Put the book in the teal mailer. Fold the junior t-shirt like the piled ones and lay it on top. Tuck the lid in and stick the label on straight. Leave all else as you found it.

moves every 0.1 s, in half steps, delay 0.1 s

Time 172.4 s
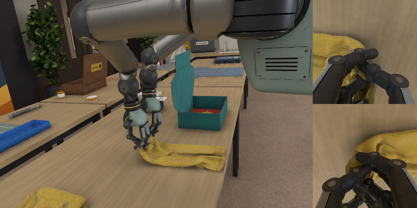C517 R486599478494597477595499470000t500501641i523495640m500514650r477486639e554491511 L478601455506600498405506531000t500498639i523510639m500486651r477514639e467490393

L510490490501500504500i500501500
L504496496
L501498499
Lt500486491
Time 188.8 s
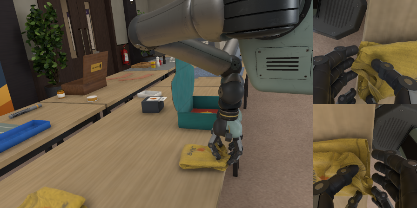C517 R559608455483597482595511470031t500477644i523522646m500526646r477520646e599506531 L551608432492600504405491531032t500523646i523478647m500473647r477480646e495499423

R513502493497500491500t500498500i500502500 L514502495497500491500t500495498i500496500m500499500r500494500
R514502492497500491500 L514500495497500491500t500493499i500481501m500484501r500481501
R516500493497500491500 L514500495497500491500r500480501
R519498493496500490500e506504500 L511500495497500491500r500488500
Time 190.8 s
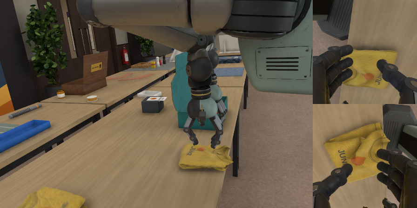C517 R543585457499600492588497453040t500470645i523528646m500528646r477528647e573484523 L531586423503600500403503523039t500529645i523472647m500473647r477472646e470480396

R465468506510508499500 L461476485500496503500
R474476505507506499500 L473482490500498503500
R489486503504504499500 L486490494
hold
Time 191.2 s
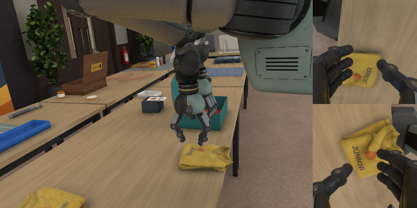C517 R535578459499600500585500447040t500470645i523528646m500528646r477528647e566478519 L522581419501600500402501521039t500529645i523472647m500473647r477472646e465475387

R501500499
hold
hold
hold
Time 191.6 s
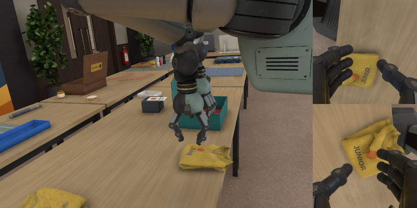C517 R535578459500600500584500446040t500470645i523528646m500528646r477528647e566478518 L521581419500600499402500521039t500529645i523472647m500473647r477472646e465475386

R501510499499496501500t500497500i500504500m500504500r500504500 L504508504503500500500t500503500i500497500m500497500r500497501
R500524500494492503500t500493500i500507500m500507500r500508500 L508520514t500507500i500494500m500493500r500494501
R500536503493486504500t500490500i500510500m500510500r500510500 L512532524503502497500t500510500i500491500m500490500r500491500
R501542507491482505500t500488500i500511500m500511500r500511500 L515540533506502497500t500512500i500489500m500489500r500489500e501532518
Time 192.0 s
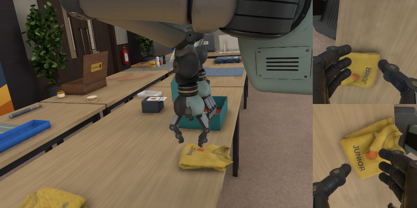C517 R535582459499600498586500450048t500467645i523532646m500532647r477532647e567480519 L522584421501600501402500521047t500533645i523469647m500468647r477468647e466477388

R500544503491482505500t500489500i500511500m500511500r500510500 L516544534507502496500t500512500i500489500m500489500r500489500e507536521
R499544501491482505500i500507500m500507500 L516544534506502497500i500492500r500492500
R497546500490480504500 L515542533506502497500
R499548501490482504500 L514542531507502496500
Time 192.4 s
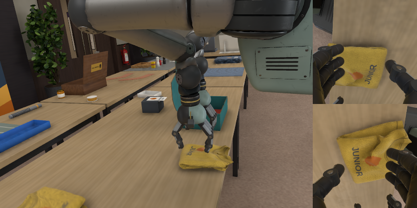C517 R534592460496600491593500463070t500456645i523543647m500543647r477543647e571488522 L525593429503600504403502523070t500544645i523457647m500457647r477457647e467484393

R500548500491482505500 L512540530507502496500
R501550499491484505500e515534505 L514542529506502497500
R500552497494490503500e504534499 L511548520
R501552496e496532496 L507552510503500500500
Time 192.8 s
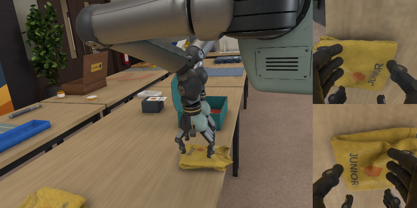C517 R534603460495599484597501474072t500454645i523544647m500544647r477544647e575496524 L528603436506599508403504525072t500546645i523456647m500456647r477456647e469493396

R500544494 L503544503
R500530494 L503530500
R500514497 L501512499
hold
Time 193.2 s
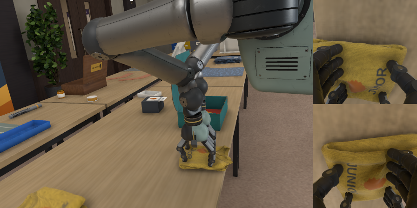C517 R534611460495598483597501475072t500454645i523544647m500544647r477544647e574502523 L529611437506599509403504525072t500546645i523456647m500456647r477456647e470500398

hold
L500500497
hold
Lt500500499m500499499
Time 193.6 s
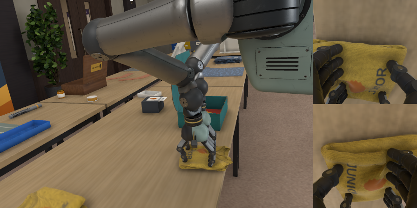C517 R534612460495598483597501475072t500454645i523544647m500544647r477544647e574502523 L528611437506599509403503525072t500546645i523456647m500456647r477456647e470500398

Rm500501500 L501500499
Rt500499500 Lt500501499
hold
R500502497 L501502499r500499499
R501504499 L501506499t500501500
R501504499 L500508497
R501504499 L501508499m500500501
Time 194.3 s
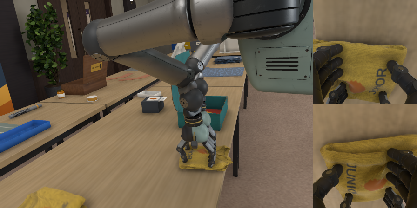C517 R534612460495598483597501475072t500454645i523544647m500544647r477544647e574503523 L529612437506599509403504525073t500546644i523456647m500456646r477456646e470501398

R504504496 L503506497t500501501
R509502497i500501500 L507504496r500500501
R514502495500502500500 L511504495500502500500
R517502492500504500500 L516504493500504500500
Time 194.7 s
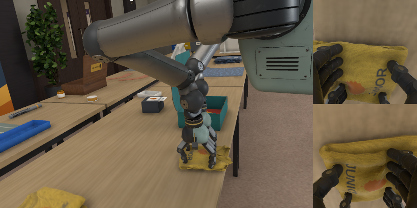C517 R534612459495598483597501475073t500454645i523543646m500544647r477544647e575503523 L529613437506599509403503525073t500547645i523456647m500456647r477456646e471502398

R519502493 L517504492i500499500m500498500
R520500495501504501500i500502501 L517504492500504500500t500499500
R520500495i500503501 L519502493t500498500
R520500495500504500500 L520502492499504499500m500497500
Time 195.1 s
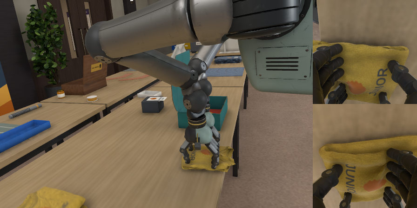C517 R538612458494598484596501472073t500453645i523543646m500544646r477544647e576504524 L532613436506599510404503527073t500548645i523456647m500457647r477457646e472502399

R518500496t500501501 L520504492r500497500
R520500495500502500500 L519504493499504501500t500498500m500497500
R520502495500504500500 L517504492
R520502495 L517502492500504500500r500497501e507500510
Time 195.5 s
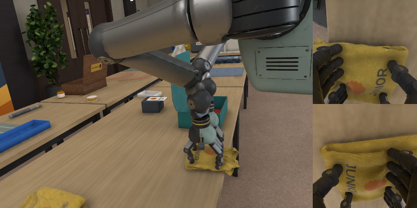C517 R541612458494598484596501471073t500454645i523544647m500544647r477544647e578504525 L535613436506599509404503529073t500547645i523456647m500456647r477456646e473503401

R519502493500502500500 L516502493m500497500
R514502495500502500500 L513504493499502499500
Lt500498500
Rt500500499i500503500 Lr500498500
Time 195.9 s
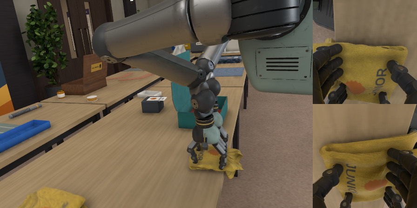C517 R544612457494598484595501469073t500454646i523544647m500544647r477544647e580505525 L538613435506599509405503531073t500546645i523455647m500455646r477455647e474503403

R503500497
Ri500503499
Lt500499501
hold
Ri500501500 Lm500499501
hold
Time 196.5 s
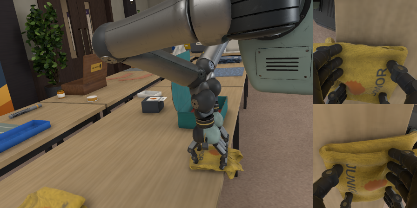C517 R545612457494598484595501468073t500454645i523545646m500544647r477544647e580505526 L538613435507599509405504531073t500546645i523455647m500455647r477455647e474503403

Lr500499499
Rm500501501
hold
Ri500500501 Lt500499500
Lm500499500
Lr500499501
Rm500500499
hold
Lt500499499m500499499
hold
Rt500500501 L501502496
R500496497 L501496496
R501490496 L503488497
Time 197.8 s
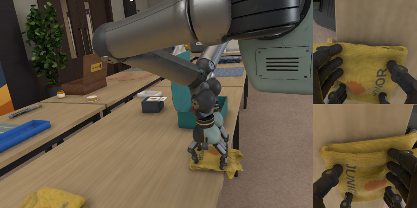C517 R545612457494598484595500468073t500454645i523545647m500544646r477544647e580505526 L538613435507599509405504531072t500546644i523455647m500455646r477456647e474503403

R501482496 L503480497
R501476496 L501476496
R500476497i500499500 L500474497t500500501m500500501r500501500
R499478499 L500476497t500501501
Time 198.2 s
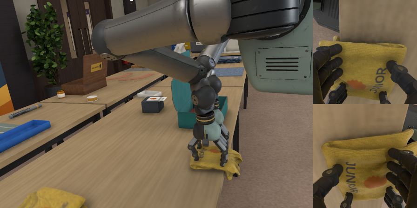C517 R545609456494598484595501468073t500454646i523545647m500544646r477544647e580503526 L538609435507599509405504531072t500545644i523455647m500455646r477455647e474501403

hold
L501496499m500501500
hold
hold
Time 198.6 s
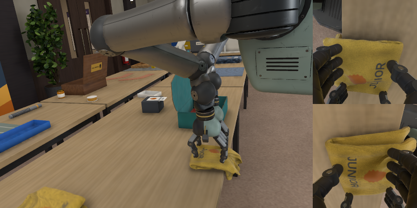C517 R545606457494598484595501468073t500454646i523544647m500544646r477544647e580501526 L538606435507599508405504531073t500546645i523455647m500455647r477456647e474499403

R498482507 L493480498
R495464518500502500500 L486460500
R490448527500508500500e520454509 L482450498500494500500
R490446530501514499500 L482450495500488500500
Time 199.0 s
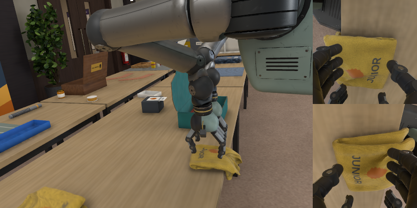C517 R544601459494598483594501467073t500454646i523544647m500544646r477544647e582498527 L536601435507599509405504531073t500546645i523455647m500456647r477456647e473495402

R492456524503524497500 L487464496499478501500
R498470516501534496500 L494482497497470500500
R501476513501538496500 L496490499497466500500
R503478511501540496500e504496501 L494490497497464500500e499492499
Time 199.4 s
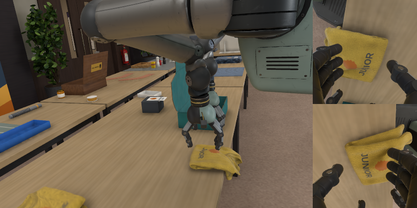C517 R543593465492599486586499449073t500454646i523544647m500544646r477544647e586491529 L534594435505600508401504513073t500546645i523455647m500456647r477456647e471490399

R500478508501540496500e503500500 L494490494497466500500e499490499
R500478508501538496500e504482501 L494488494497466500500e500496500
R500476511501538496500e504476501 L496486496499466499500e499496496
R498476513501538496500e507482502 L494488497499466499500
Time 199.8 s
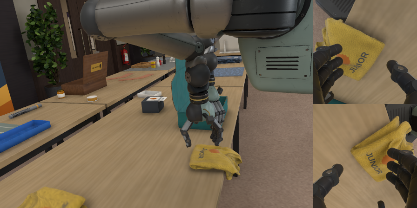C517 R543588467492599489567497426073t500454646i523544647m500544646r477544647e588489529 L532592434503600507401504486073t500546645i523455647m500456647r477456647e471489399

R501478510501538496500e501484499 L496488499497466500500
R500476508501538496500 L496488499497466500500
R500476508501538496500 L496488499497466500500
R501478510501538496500 L496490496497466500500
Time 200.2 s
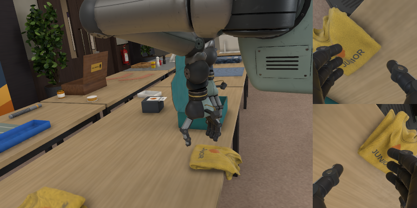C517 R542583470492599492543496410073t500454646i523544647m500544646r477544647e589484529 L531590434502600506408504461073t500546645i523455647m500456647r477456647e471487399

R498476510501538496500 L496488499499466499500
R498476510501538496500 L496488496499466499500
R496478510501538496500 L496488496497466500500
R498478510501538496500 L496488496497466500500e507476504
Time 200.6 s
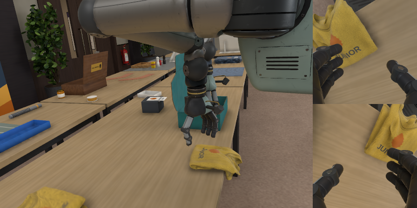C517 R542579473493600495515496401073t500454646i523544647m500544646r477544647e590482529 L530587434501600505421504439073t500546645i523455647m500456647r477456647e470487398

R500478508501538496500e500482497 L494488497499466501500e506462506
R501476510501538496500 L493486496497466500500e500472497
R498474510501538496500e499474496 L492486497497466500500e497488494
R496476510501538496500e497464491 L493488498499466499500e496496493
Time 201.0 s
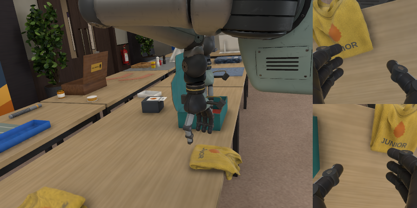C517 R542574476495600497486497401073t500454646i523544647m500544646r477544647e590478529 L528585434500600503439502421073t500546645i523455647m500456647r477456647e471481399

R496476510501538496500e497464491 L494488497499466499500
R496478510501538496500 L496488496497466500500
R497476511501538496500e500478494 L497488497497466500500
R500476511501536496500e500466492 L499488499497468500500e501482499
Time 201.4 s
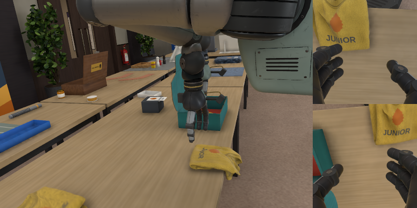C517 R541569479498600499458499409073t500454646i523544647m500544646r477544647e590472528 L527582434500600501462501408073t500546645i523455647m500456647r477456647e471481398

R500480508501530496500e500470492 L497490497497474500500e504474501
R500486506501522499500 L499492496500480500500e506476500
R501492501501512499500
L500498497
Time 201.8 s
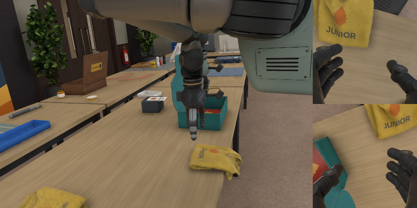C517 R541565481500600500440500420073t500454646i523544647m500544646r477544647e591466526 L527580434500600500479500402073t500546645i523455647m500456647r477456647e472476398

hold
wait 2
L500498497
B500499500
L499498496
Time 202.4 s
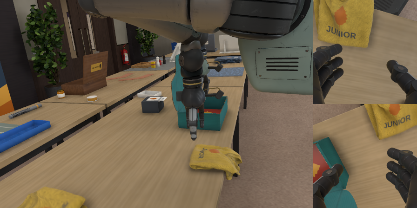C517 R541565481500600501440501420073t500454646i523544647m500544646r477544647e591466526 L526581434500600500479500402073t500546645i523455647m500456647r477456647e472476398

L499500496 B500498500
L497500494 B499498501
L497498494 B499497501
R500498497 L497498494 B499497501
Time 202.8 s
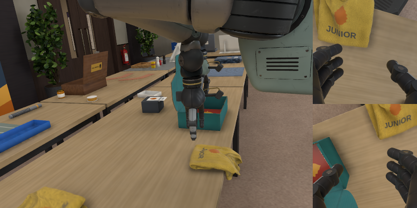C517 R541566482500600500440501420073t500454646i523544647m500544646r477544647e591466527 L526581434500600500479500402073t500546645i523455647m500456647r477456647e472476398

L496498493 B500496501
L495500491 B500496501
L495500491 B499495501
L495500491 B499495501
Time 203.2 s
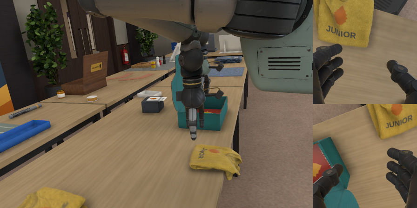C517 R542565483500600501441501420073t500454646i523544647m500544646r477544647e592466528 L526580433500600500479500402073t500546645i523455647m500456647r477456647e472476397

L495498491 B499495501
L495498491500502500500 B499494501
L492498491 B499493502
L490498490 B499493502
